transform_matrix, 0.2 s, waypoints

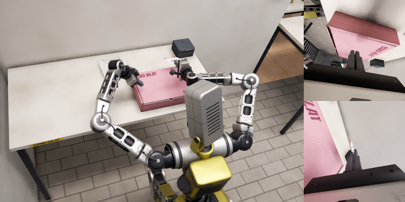R 591 -64 157, 97 4 -26, 26 1 97, 0. L 482 176 138, 3 -65 -76, 100 6 -1, 3. Base. Camera -459 495 1196, 59 -25 -77, -28 -95 9
right matrix: -0.040 0.256 0.966 0.591 0.999 0.010 0.039 -0.064 0.000 0.967 -0.256 0.157; gripper: 0.000
left matrix: -0.049 0.998 0.035 0.482 0.760 0.060 -0.647 0.176 -0.648 -0.006 -0.762 0.138; gripper: 0.003
base: 0.000 0.000 0.000

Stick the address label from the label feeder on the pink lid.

right matrix: -0.040 0.256 0.966 0.565 0.999 0.010 0.039 -0.045 0.000 0.967 -0.257 0.154
left matrix: -0.047 0.999 0.025 0.488 0.833 0.053 -0.550 0.163 -0.551 -0.005 -0.834 0.139; gripper: 0.006
